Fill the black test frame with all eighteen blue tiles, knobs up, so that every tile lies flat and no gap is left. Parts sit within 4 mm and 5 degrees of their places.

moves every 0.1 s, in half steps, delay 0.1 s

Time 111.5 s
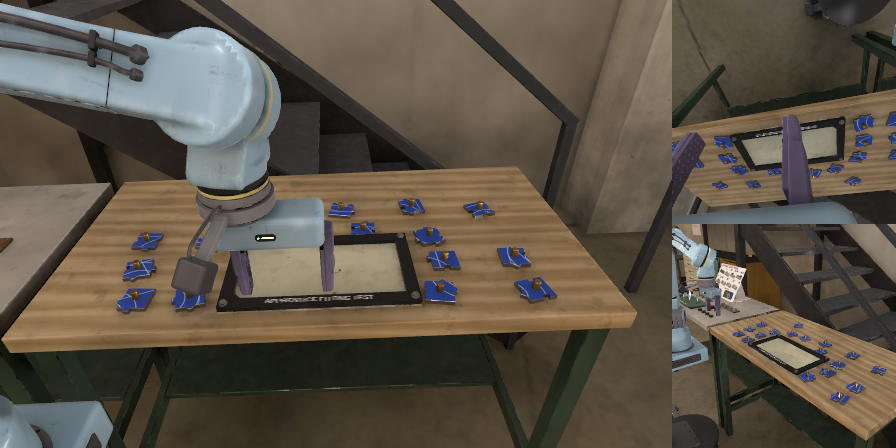C534 R476577335500600499400500496072e396511322

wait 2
R499500503 B500500499
R499500504 B500500498
R498500505500498500500 B500500497
R498500507 B500499495
R496500508500498500500 B500499494
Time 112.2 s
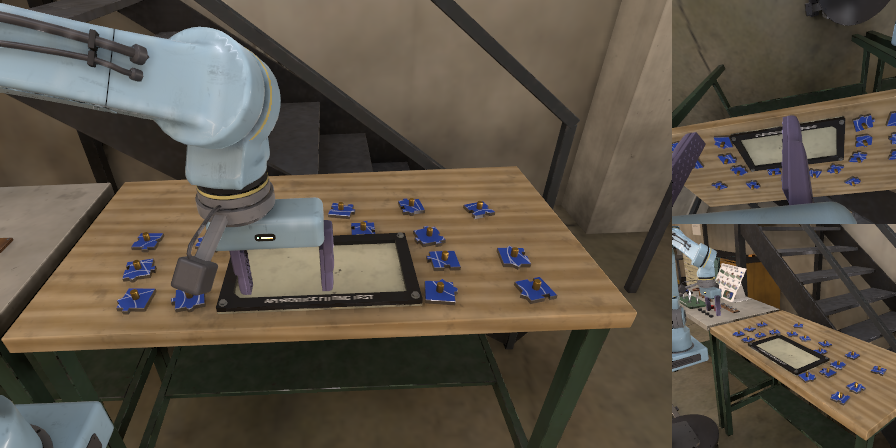C534 R475577335500600499400500496072e396511322

R497500510500496500500 B500499494
R495500510 B500500493
R496500512500496500500 B500500491
R494500515500496500500 B500499490
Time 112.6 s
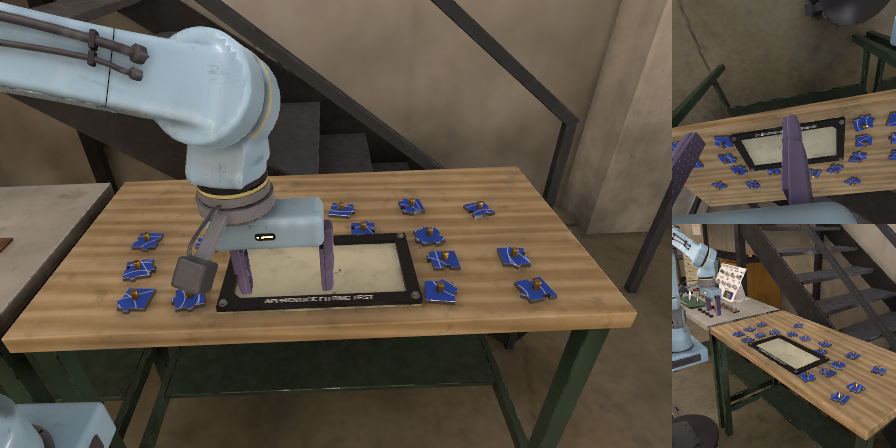C534 R475577335500600499400500496072e396511322

R494500515500496500500 B500498490
R495500516500496500500 B500499489
R493500517500496500500 B500499487
R492500520500494500500 B500499487
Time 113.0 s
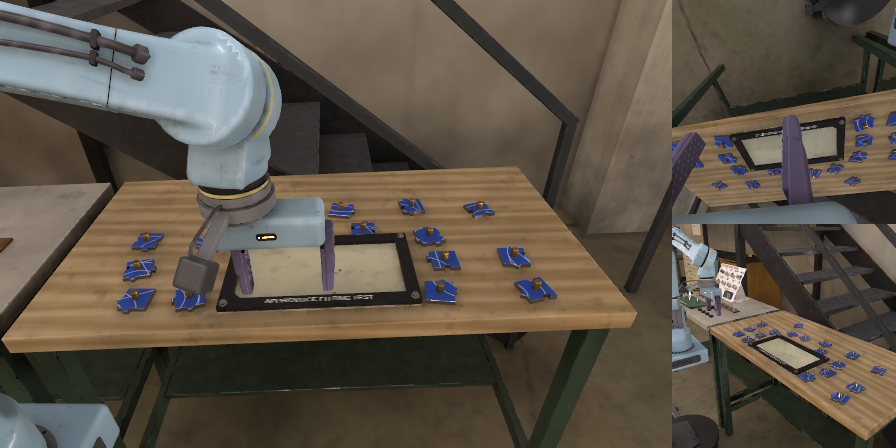C534 R476577335500600499400500496072e396511323

R492500520500494500500 B500498486
R493500522500494500500 B500498485
R491500522500494500500 B500498484
R489500525500492500500 B500499483
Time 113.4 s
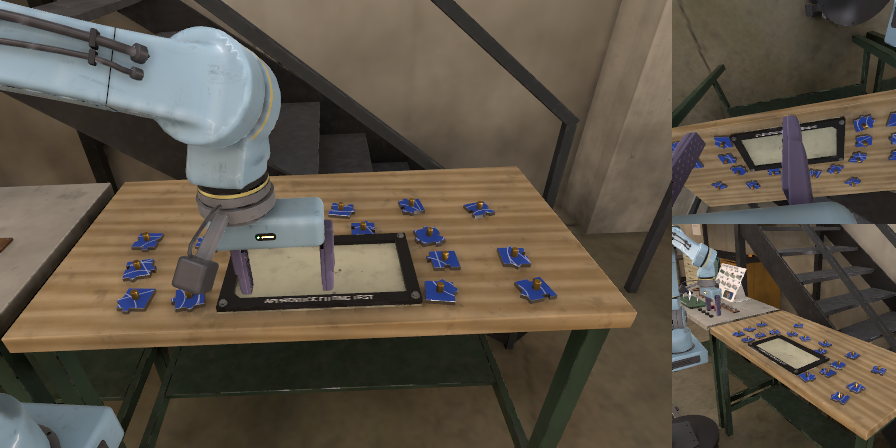C534 R476577335500600499400500496072e397510323

R489500525500492500500 B501499482
R490500527500492500500 B501498481
R490500527500492500500 B500498481
R489500525500492500500 B500498481
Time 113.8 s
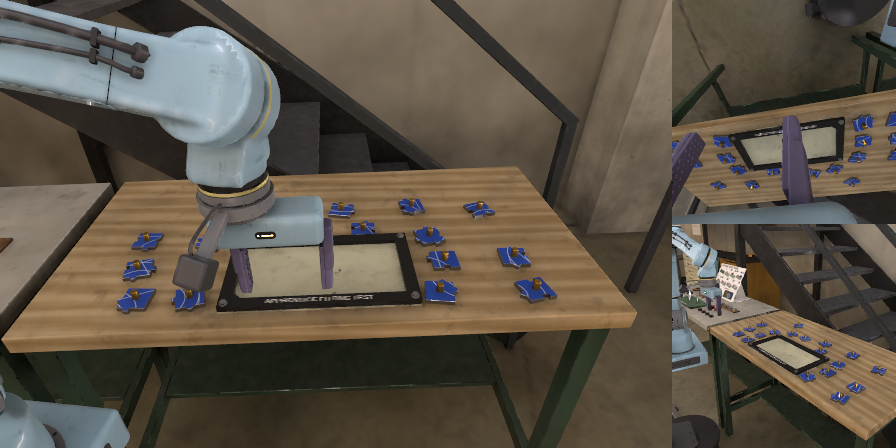C534 R476577335500600499400500495072e396510323

R486500528500492500500 B500498480
R489500529500492500500 B500498479
R489500529500492500500 B501498478
R486500532500492500500 B501498477
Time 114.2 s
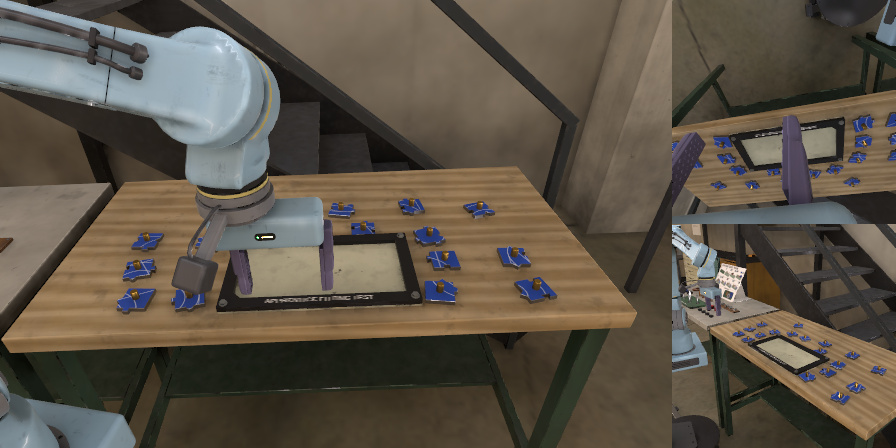C534 R475577335500600499400500495072e396510324

R488500532500490500500 B500497478
R487500530500490500500 B500497477
R486500532500490500500 B501498477
R486500532500490500500 B501498476
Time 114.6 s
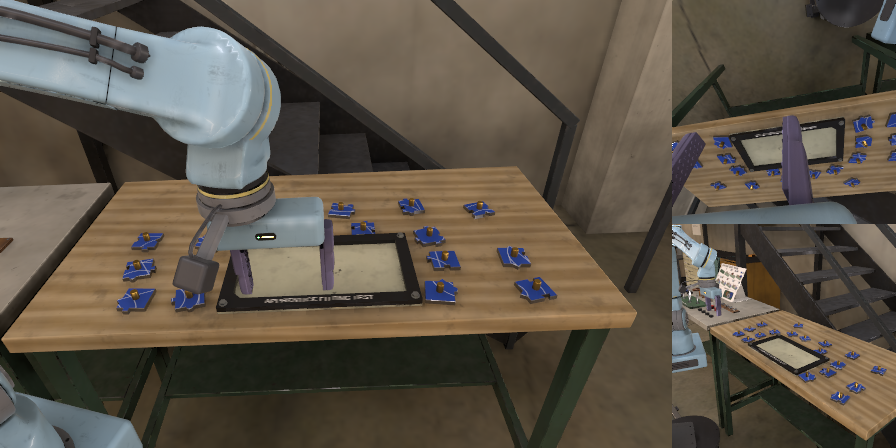C534 R475577335500600499400500495072e396509325

R486500532500490500500 B500498476
R488500532501492502500 B501497475
R484500533500492500500 B501497475
R486500534500490500500 B501497475
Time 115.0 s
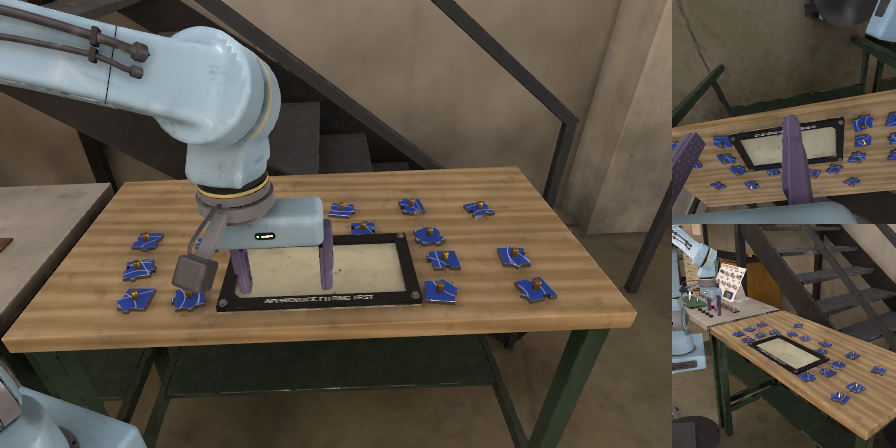C534 R475577335500600499400500495072e396509325

R486500532500490500500 B501498476
R486500534500490500500 B501498476
R485500530500490500500 B501498476
R484500533500490500500 B501497475
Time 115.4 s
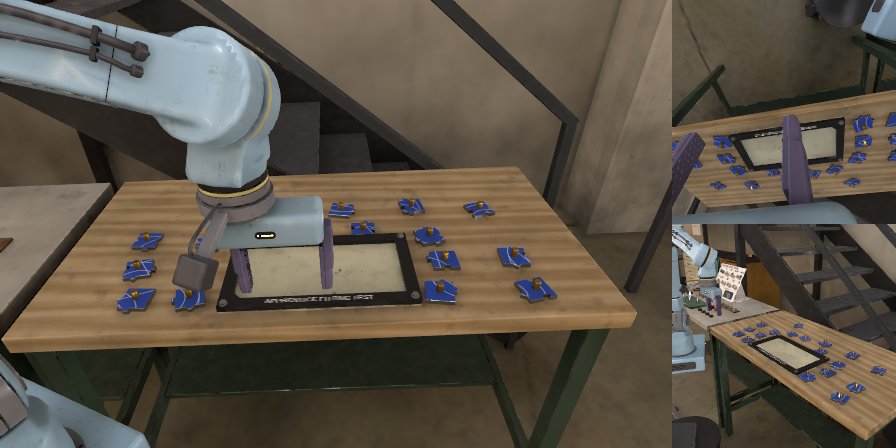C534 R475577335500600499400500495072e396509326

R486500532500490500500 B501497475
R486500532500490500500 B501498475
R486500532500490500500 B501498475
R486500532500490500500 B501498476
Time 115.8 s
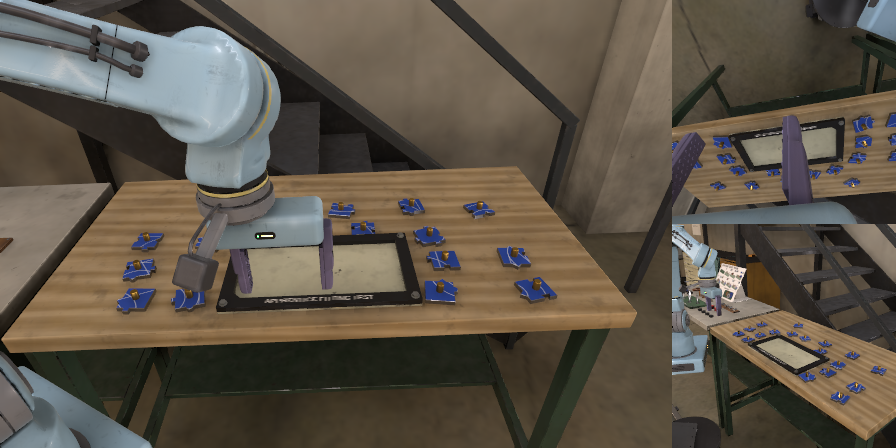C534 R475577336500600499400500495072e396509327

R487500530501490502500 B502498476
R485500530500490500500 B502498476
R487500530500490500500 B501498477
R487500530500490500500 B501498477
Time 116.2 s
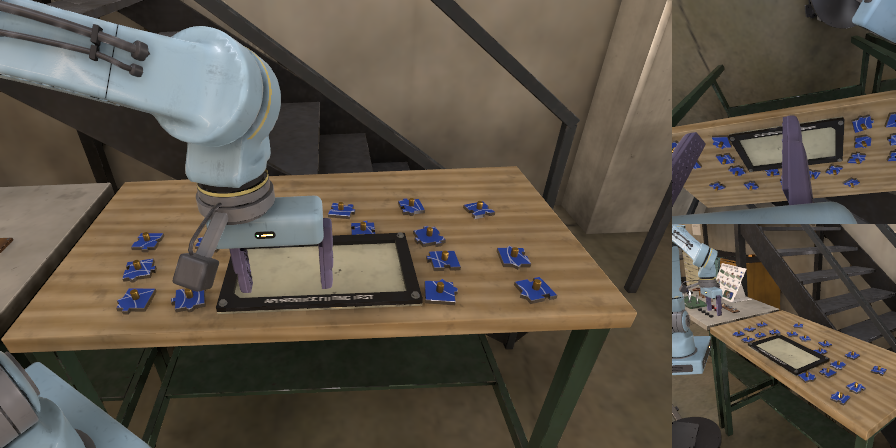C534 R475577336500600499400500495072e396508328

R489500529500492500500 B501498478
R486500528500492500500 B501498478
R488500525502492499500 B502498478
R486500528500492500500e489500517 B502498478
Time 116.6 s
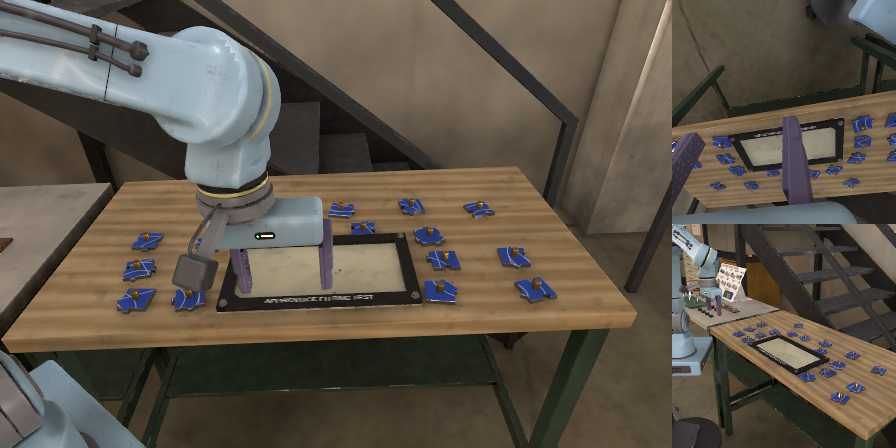C534 R475577336500600500400500495072e396508329

R490502527500492500500e491500516 B501498479
R489500525500492500500e491502511 B501499480
R489500523500492500500e491502510 B501499482
R489500525500492500500 B501498482
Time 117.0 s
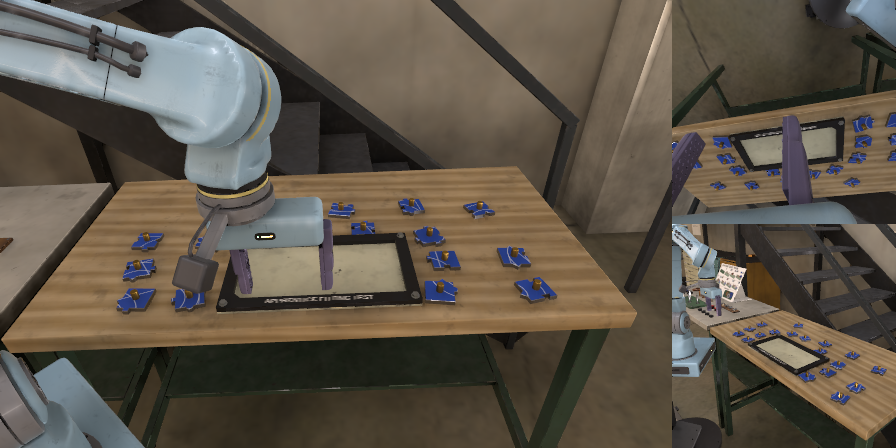C534 R475577336500600499400500495072e396509331

R490500520501492502500 B502499482
R491500522500494500500 B501499483
R490500520500494500500 B501498484
R491500516500494500500 B501499485
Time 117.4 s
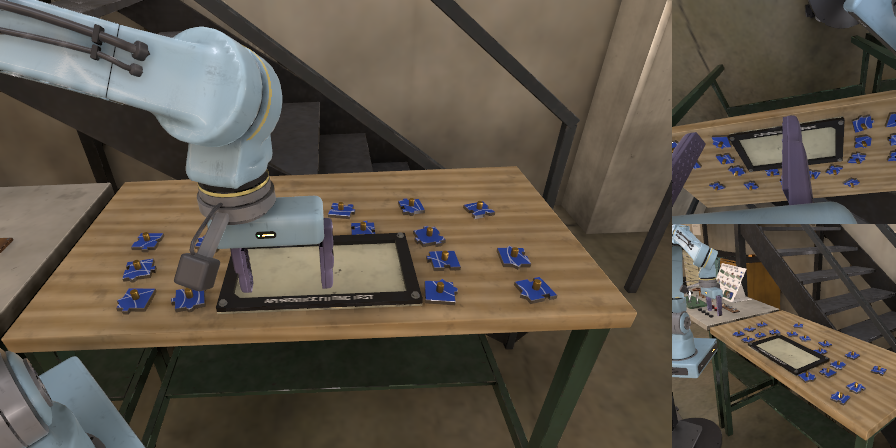C534 R475577336500600499400500495072e396509333

R494502521500494500500 B501499486
R493500515500494500500 B501499487
R494500515 B501499488
R497500516500496500500 B500500488
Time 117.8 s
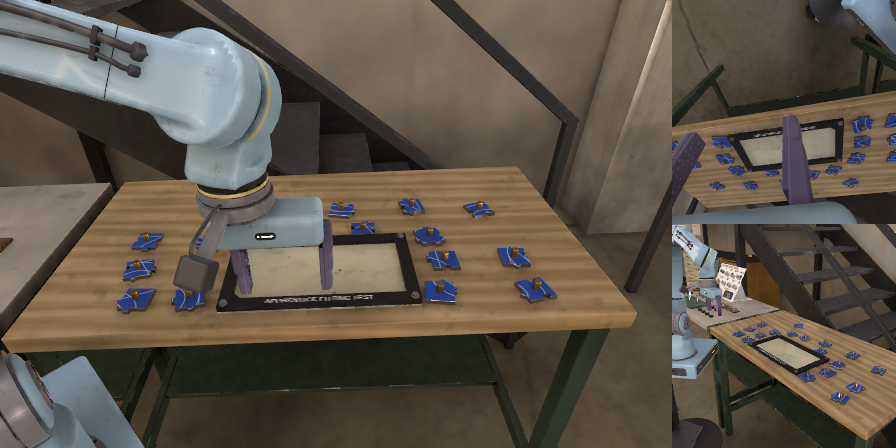C534 R475577336500600499400500494072e396509333

R496498512500496500500 B500500489
R495500510500496500500 B500500491
R498500511500496500500 B500500492
R497500510 B500500492
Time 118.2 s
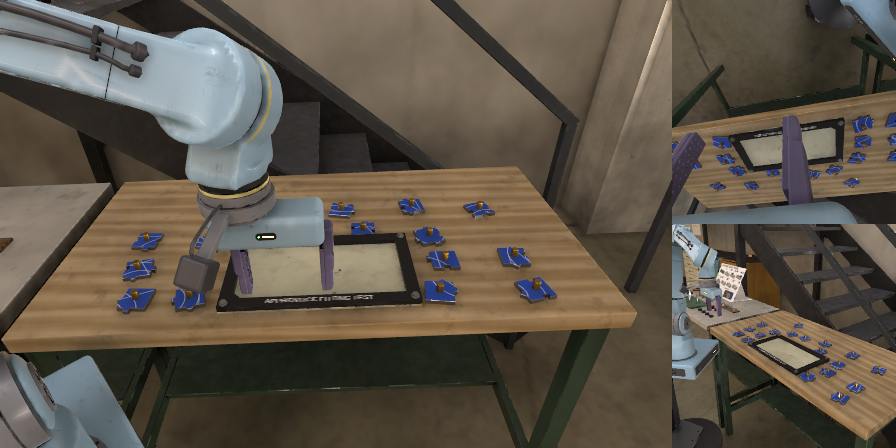C534 R475577336500600499400500495072e396509334

R498500507500498500500 B500500493
R498500507 B500500495
R498500507500498500500 B500500496
B500500497
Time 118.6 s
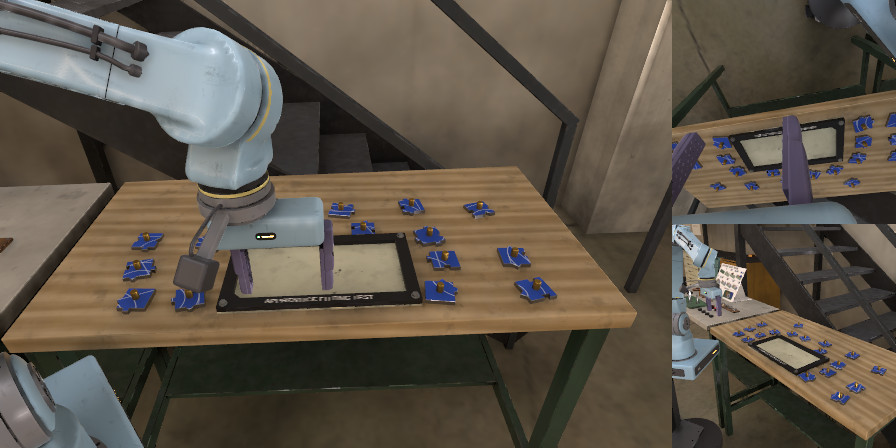C534 R475577336500600499400500495072e396509334

R501500502 B500500498
hold
hold
R497502503500502500460
R493508511500504500460
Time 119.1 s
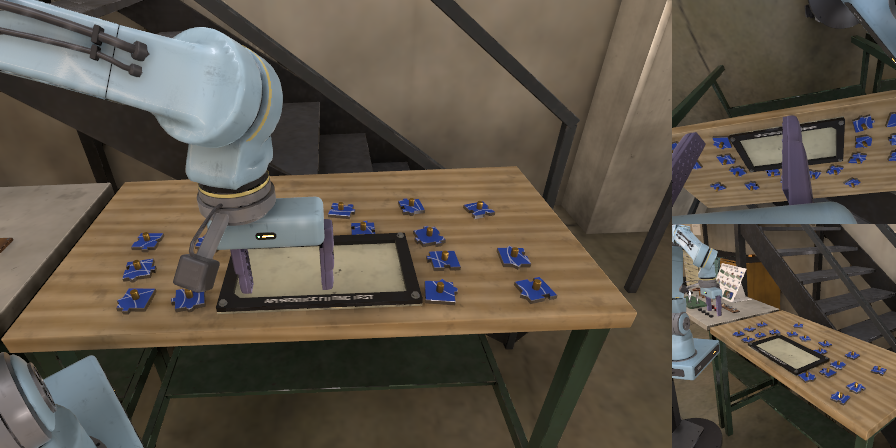C534 R475577336500600499400500495072e396509334

R480518528500508500460
R469530546500512500500
R456542568500518500500e467508539
R445552582500524500500e460512550
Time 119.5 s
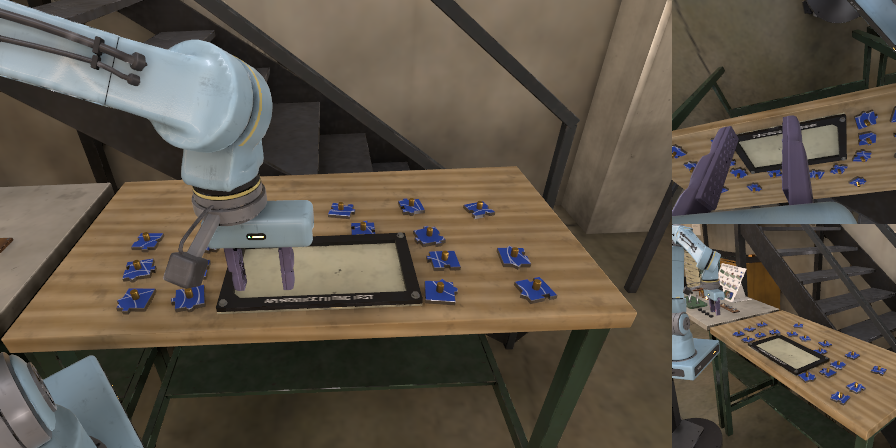C534 R470582344500600499400500503030e391510339

R440556590500528500500e457516555
R440556590500528500500e457518555
R440556590500526500500e459522558
R439558593502526499500e455528566
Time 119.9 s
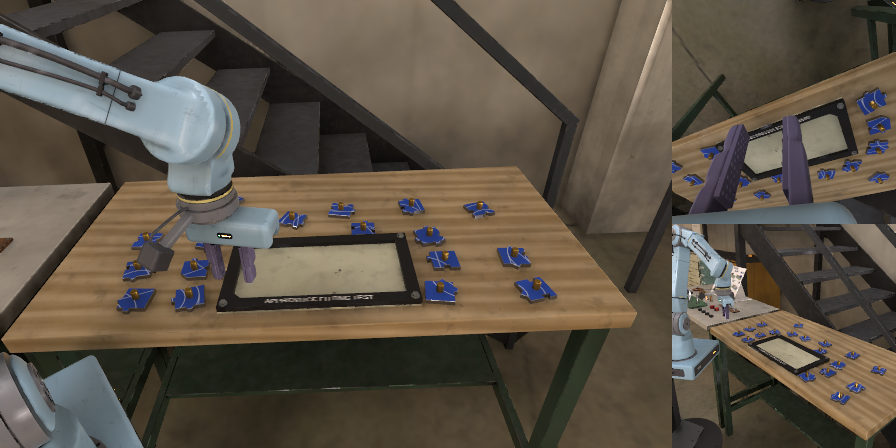C534 R457594363499600499403500523031e381514352

R438558591502528499500e452536571
R440558590500528500500e450544572
R440558590500526500500e447552573
R439558593502526499500e443560574
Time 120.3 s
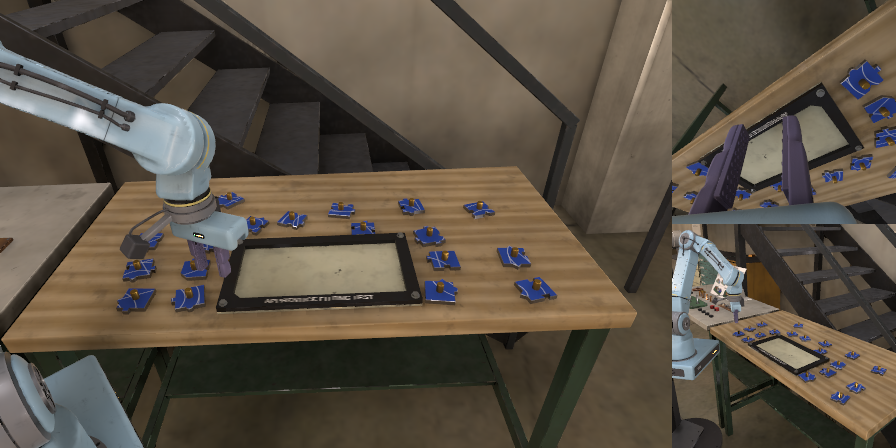C534 R443607384500600499410500543031e370524368

R442556590502526499500e444564570
R440558592500528500500e442572566
R440556592501526502500e443576557
R439556593503526501500
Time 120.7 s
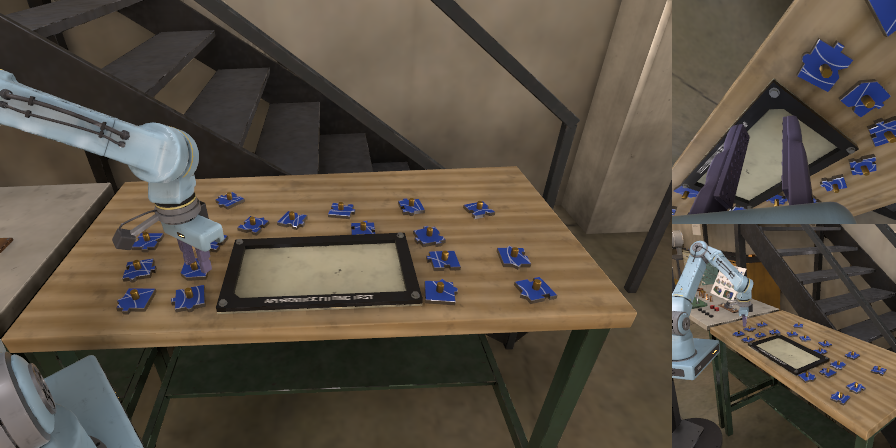C534 R432619401500600499419501558031e360535380

R442554590502526499500
R444554589502526499500
R452546576500520500500
R466534556500516500500
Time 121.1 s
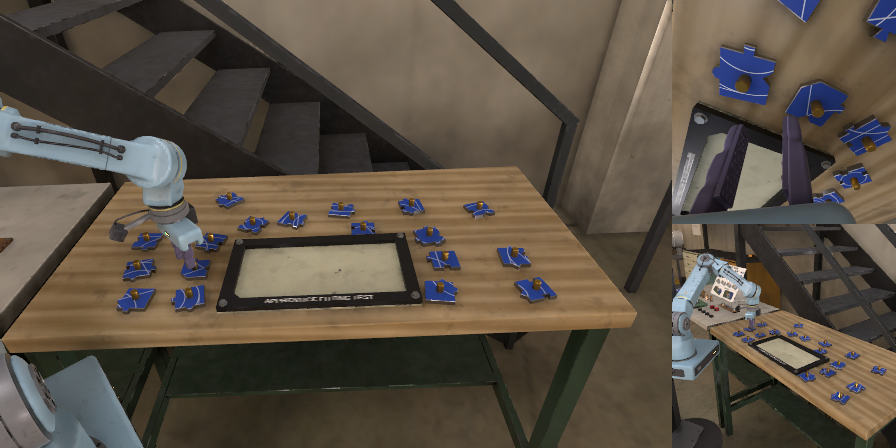C534 R419631421500600500432500573031e348553390

R478520535503510501500
R489508518503504501500
R498500505
R499500503
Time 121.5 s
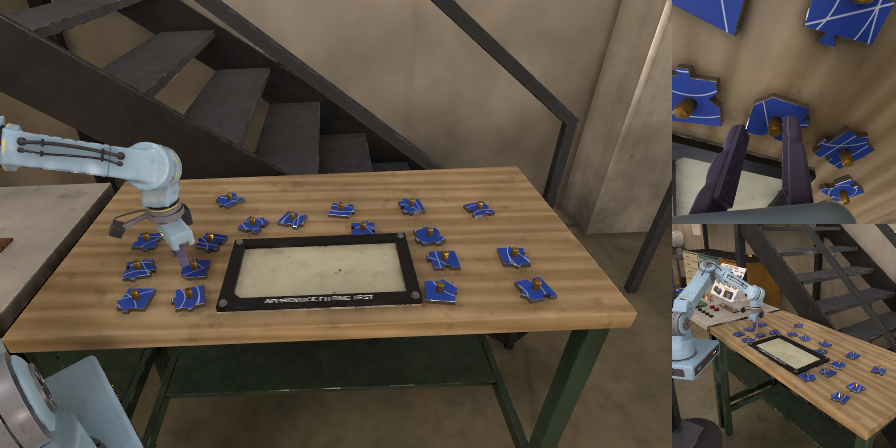C534 R413636429500600500438500579031e345561393

hold
hold
R520508510
R537516517
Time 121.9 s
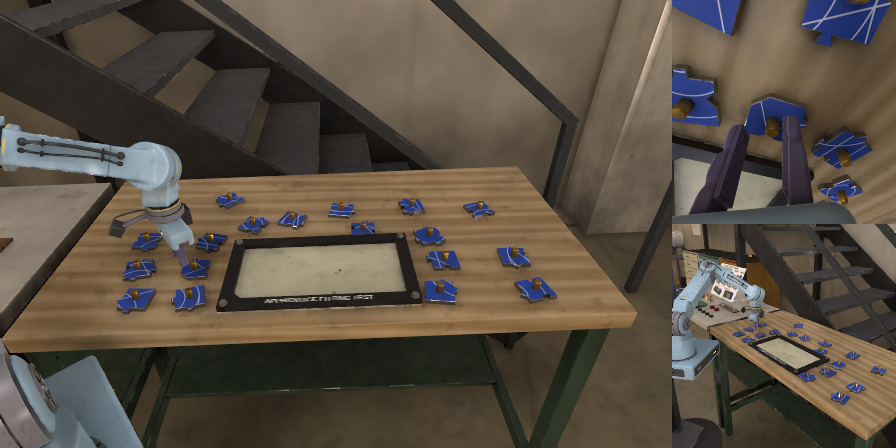C534 R414637430500600500438500579031e346561394

R530520513
R510518503
R501520497
R502522495
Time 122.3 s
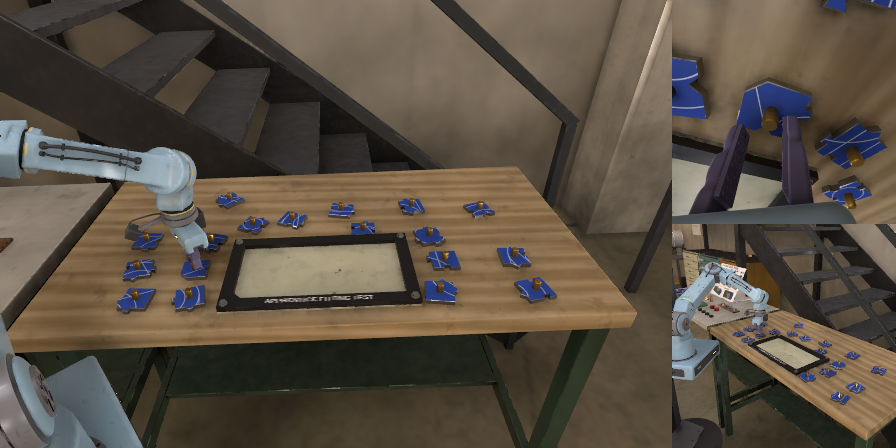C534 R418641432500600500438500578031e349563398

R502516495
R503510497499500498469
hold
hold
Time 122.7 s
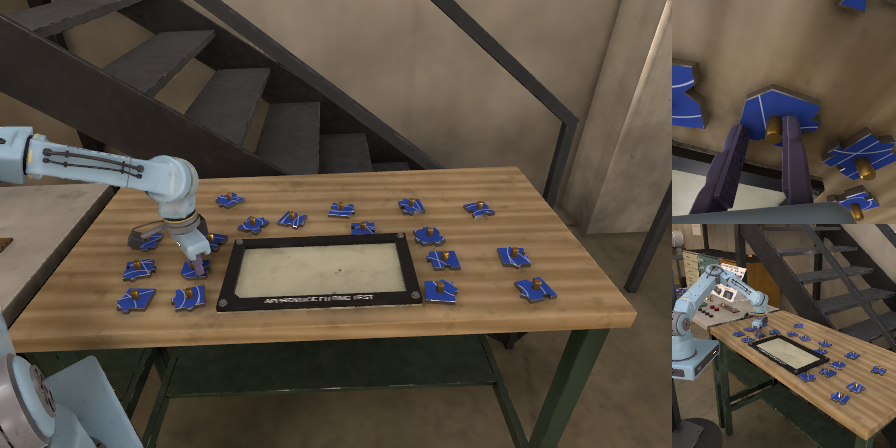C534 R419644431500600500438500578023e349566399

R499500498
hold
hold
R500498500
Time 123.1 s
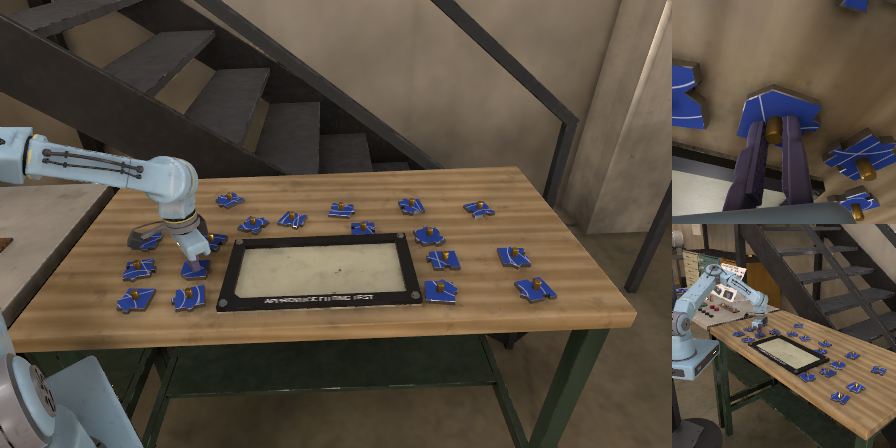C534 R419644431500600500438500578013e349566399

R500488500
R502472499
R509456495
R521446488501502502500
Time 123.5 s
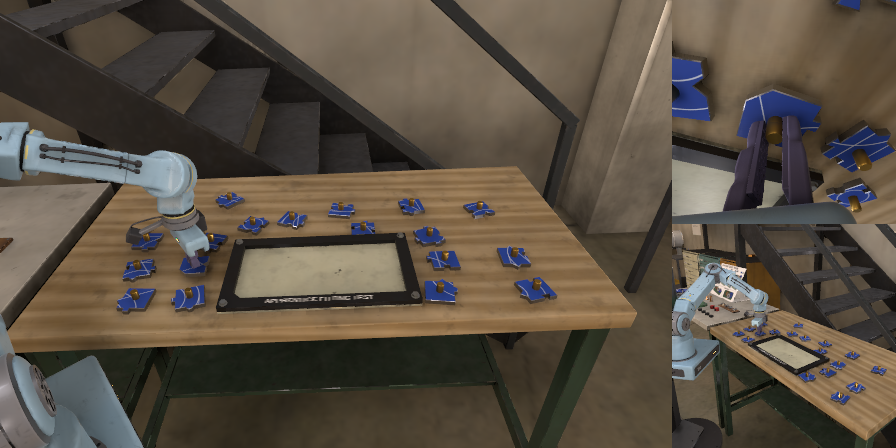C534 R419640431501600500438500578013e349564398

R549452475
R573464460500504500500e552470510
R591482450
R600494445500504500500
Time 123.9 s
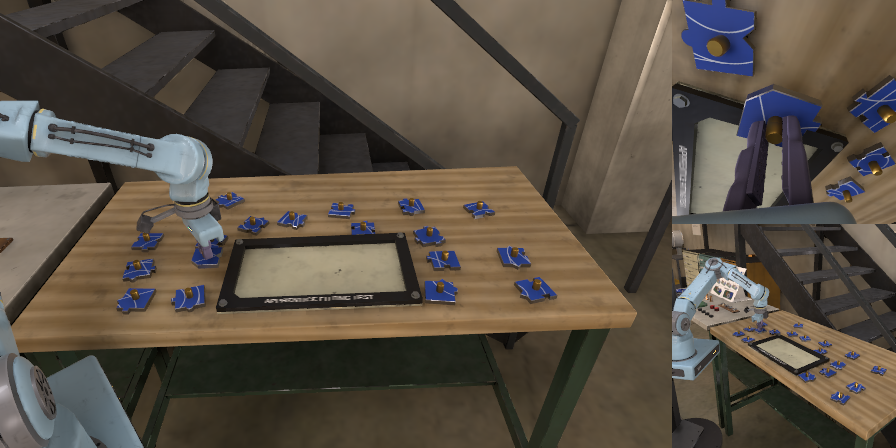C534 R434631422500600500440500580013e361555399

R591500450500504500500
R569506462499504498500
R540516476
R520526489
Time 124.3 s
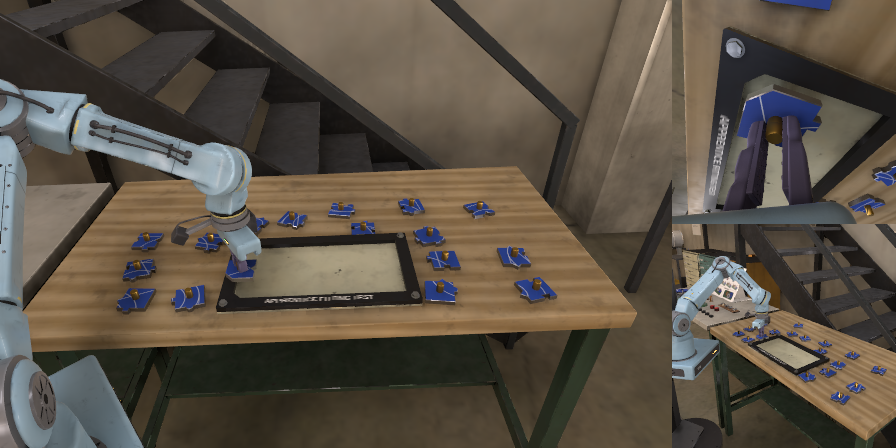C534 R450633414500600500442500581013e375553403

R507528496
R502522499
R500512500
hold
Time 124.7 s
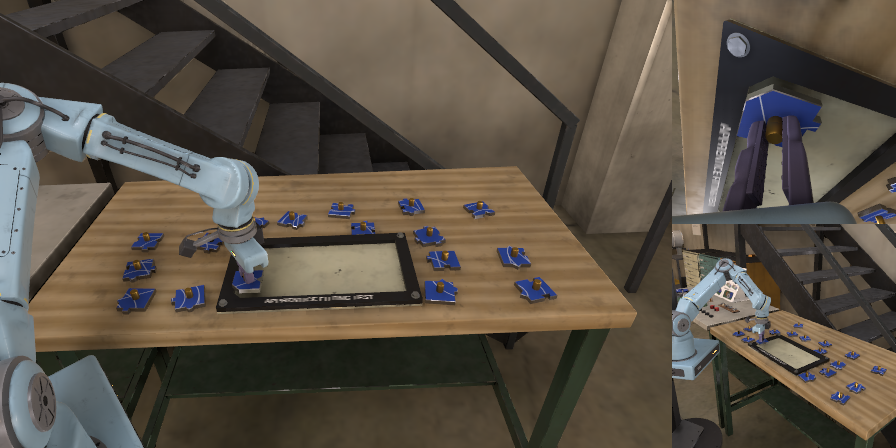C534 R451638413500600500442500581013e376556405

hold
hold
R499500498
R499502498
R500506500500498500500
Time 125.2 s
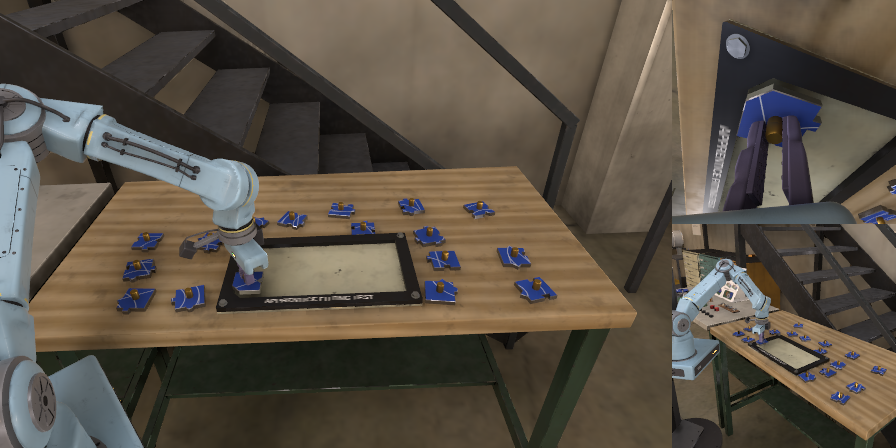C534 R451638413500600500442500581013e376557405

R500510500
R497510499
R497510499
R497510499
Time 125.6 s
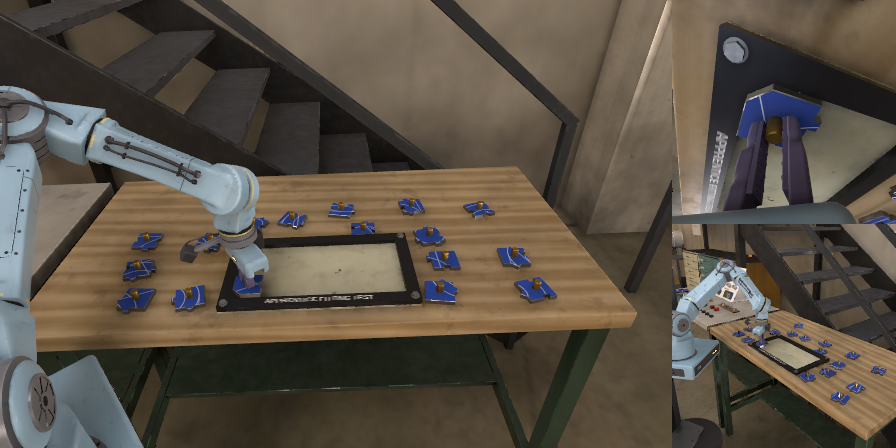C534 R451640413500600500441500581013e376557406

R497510497
R497506497
R497504497
hold
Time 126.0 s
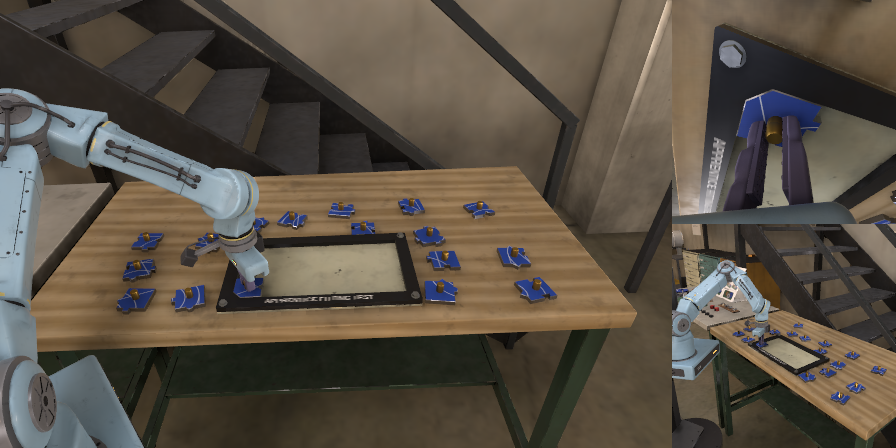C534 R451642413501600500441500581013e376559407

hold
R500498500500500500500
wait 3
R500500500500500500514
R500500500500500500508
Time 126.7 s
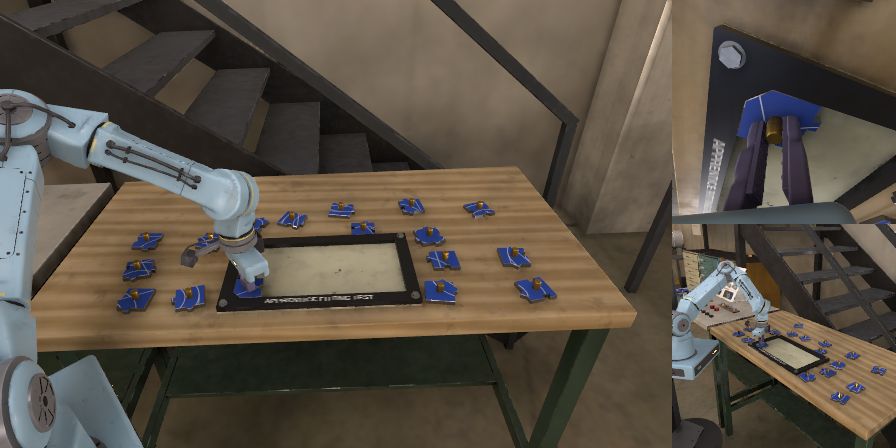C534 R451642413501600500441500581013e376559407

hold
hold
R499500498500500500509
R497492499
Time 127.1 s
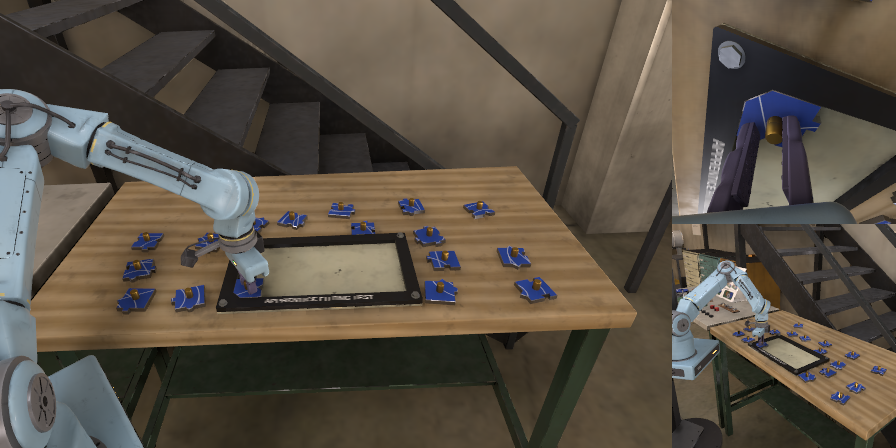C534 R451642413501600500441500581021e376559407

R496482501
R496464501
R498446501499500503500
R500434500
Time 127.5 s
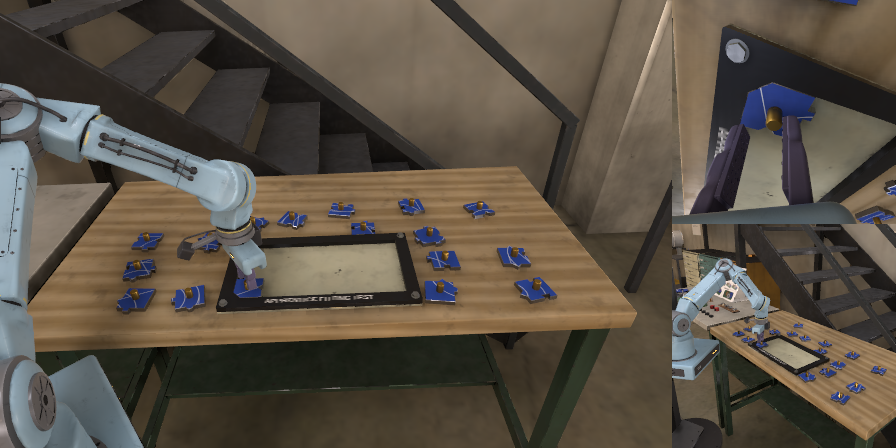C534 R450637413501600500441500581030e375556405

R501436502500500500500
R501454502
R500480500
hold
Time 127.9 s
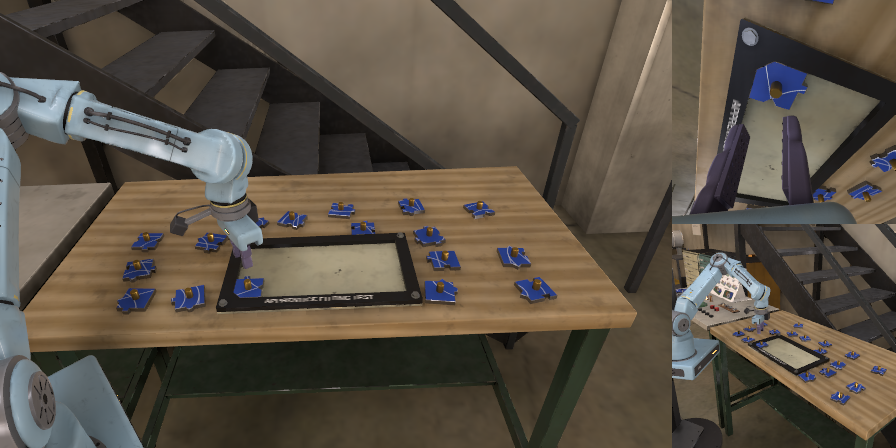C534 R450625413500600500441500581030e374548399

hold
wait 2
R500498500
R498494501
R498490501502502499500
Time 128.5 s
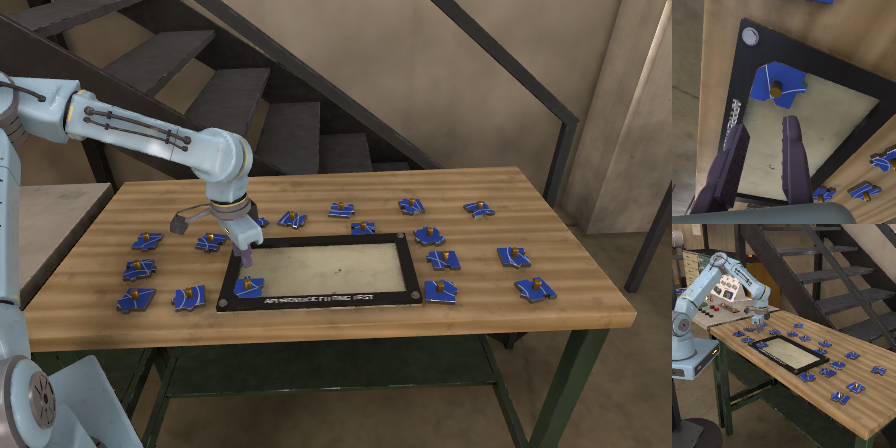C534 R450625413500600500441500581030e374548399

R496488501504504501500
R496486501
R495482504504502501500e501480483
R495478504507504502500e501474478
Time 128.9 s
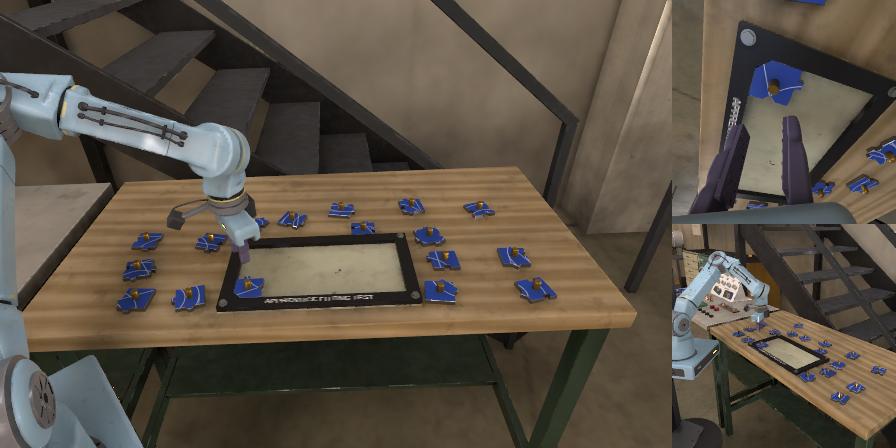C534 R449621414500600503443497582030e374545396

R494474500507506502500e500474477
R494472502505506502500e498474475
R492470503507506502500e499472473
R492468501510508503500e500470468
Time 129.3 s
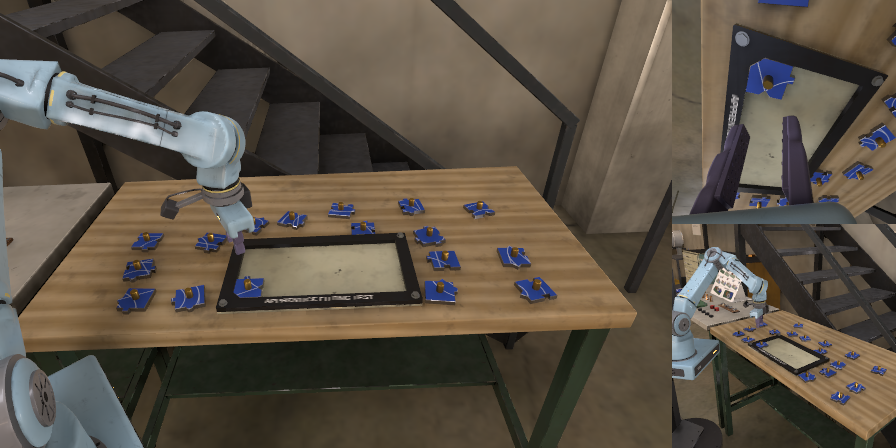C534 R448616414498600507447493584030e374541392

R491466499508508504500e503468465
R493464498508508504500e504466461
R493462498510508505500e505464458
R492460496511510507500e508464455
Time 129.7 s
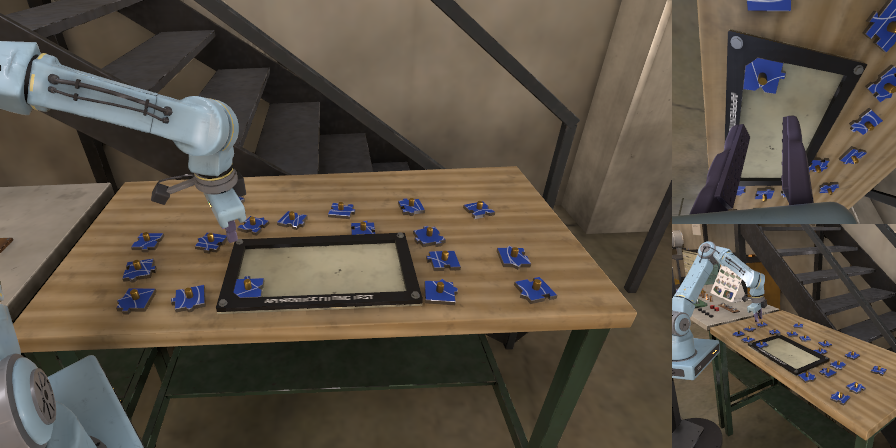C534 R446608414497599514452486587030e374534384

R492458494511510507500e509462453
R495458491511510507500e510462450
R494458489511512509500e515462446
R496460489510512509500e519466443
